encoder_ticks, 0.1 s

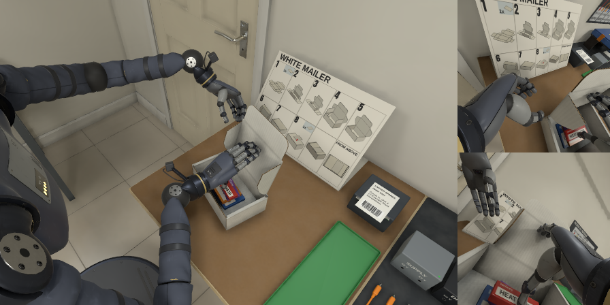R joints 24 23 -60 106 -53 -61 82, 575 -48 911, 80 2 -61, 61 1 80, 96, tips 12 -38 106, 21 120 116, 4 120 116, -12 121 113, -28 117 92. L joints 58 33 -53 72 85 -57 39, 652 102 947, -25 -72 -65, -96 9 27, 44, tips 15 -17 124, 21 -76 126, 4 -76 126, -13 -77 122, -27 -79 109. Torso joints 704. Base. Camera 245 -478 1569, 37 55 -75, 84 -55 1
2320,2308,1361,3252,1440,1352,2976,96,12,-38,106,21,120,116,4,120,116,-12,121,113,-28,117,92,2703,2420,1451,2863,3018,1394,2492,44,15,-17,124,21,-76,126,4,-76,126,-13,-77,122,-27,-79,109,704,0,0,2048

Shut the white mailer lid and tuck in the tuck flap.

2314,2307,1356,3228,1408,1361,3007,96,13,-47,98,21,120,116,4,120,117,-12,121,112,-28,117,93,2792,2349,1422,2729,2993,1335,2386,43,15,-18,124,21,-76,126,4,-76,126,-13,-76,122,-27,-78,109,703,0,0,2048
